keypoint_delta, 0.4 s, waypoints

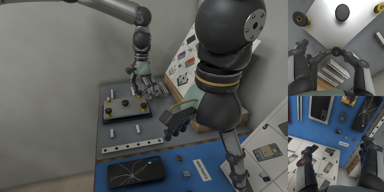R 100 271 226, 0 100 0, -57 0 82, 126, tips 0 -75 145, 23 74 147, 0 74 147, -23 74 147. L -37 397 685, -9 99 -12, -77 0 63, 20, tips 0 21 145, 23 -78 145, 0 -16 146, -23 -78 145. Base. Camera 464, -3 53 85, 100 5 0

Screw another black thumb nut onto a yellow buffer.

R500500500t500500500i500500500m500500500r500500500 L499503500510500490487500509t500492498i500500500m500510497r500500500 B500500500
